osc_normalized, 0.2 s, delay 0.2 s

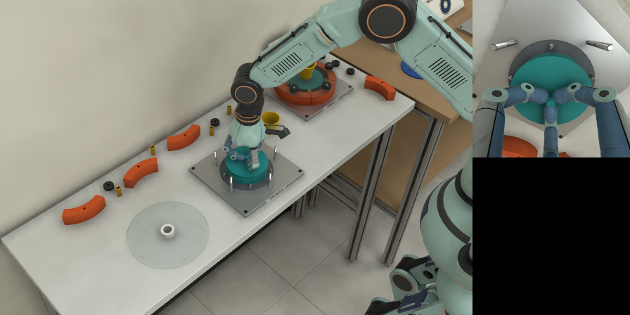R 496 212 884, 0 0 -100, 5 100 0, 9, tips 0 -13 132, 11 6 132, -11 6 132. Base. Camera -85 1023 1932, 42 -55 -72, -79 -61 1

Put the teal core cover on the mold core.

[0.005, 0.004, -0.021, 0.000, 0.000, 0.000, 1.00, 0.000, 0.000, 0.000, 0.000, 0.000, 0.000, 0.000, 0.000, 0.000, 0.000, 0.000, 0.000]
